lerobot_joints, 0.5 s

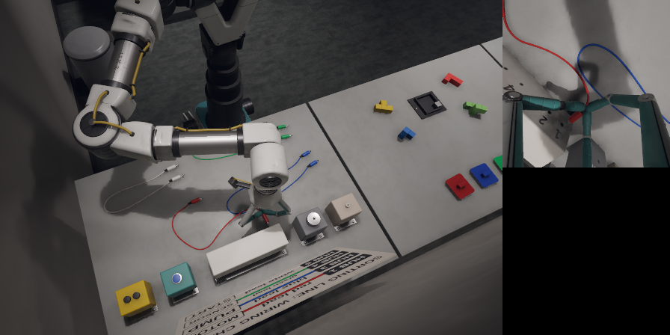R joints 82 42 -83 109 77 -90 -41, 603 -153 12, 6 0 -100, -31 95 -2, 1, tips 0 -9 166, 5 3 166, -6 5 166. Torso joints 279. Base. Camera 815 -343 910, -36 23 -90, 45 89 5
{"j1.pos": 82.2, "j2.pos": 41.8, "j3.pos": -83.2, "j4.pos": 108.9, "j5.pos": 76.5, "j6.pos": -90.1, "j7.pos": -41.5, "grip.pos": 1, "thumb_x.pos": 0.0, "thumb_y.pos": -8.6, "thumb_z.pos": 165.9, "index_x.pos": 4.6, "index_y.pos": 3.0, "index_z.pos": 166.3, "middle_x.pos": -5.6, "middle_y.pos": 4.7, "middle_z.pos": 166.2, "t1.pos": 279.2, "forward.pos": 0.0, "left.pos": 0.0, "turn_left.pos": 0.0}

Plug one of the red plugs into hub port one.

{"j1.pos": 82.4, "j2.pos": 40.3, "j3.pos": -82.7, "j4.pos": 105.6, "j5.pos": 77.2, "j6.pos": -90.5, "j7.pos": -39.4, "grip.pos": 0, "thumb_x.pos": 0.0, "thumb_y.pos": -1.3, "thumb_z.pos": 162.1, "index_x.pos": -4.3, "index_y.pos": -2.9, "index_z.pos": 161.1, "middle_x.pos": 2.3, "middle_y.pos": -1.3, "middle_z.pos": 161.3, "t1.pos": 279.2, "forward.pos": 0.0, "left.pos": 0.2, "turn_left.pos": 0.0}
